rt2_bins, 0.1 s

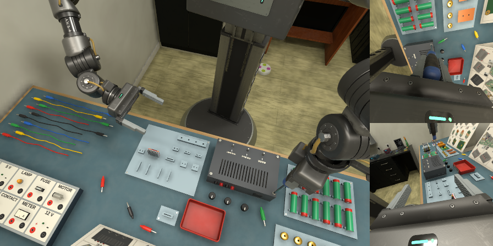R 512 -86 164, -11 96 -26, 99 11 0, 110. L 517 342 220, 0 1 -100, 98 -18 0, 29. Base. Camera 777 200 719, -45 -28 -85, -50 86 -2

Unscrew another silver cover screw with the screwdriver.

0 128 128 128 128 128 128 0 128 128 130 128 128 128 255 128 128 128
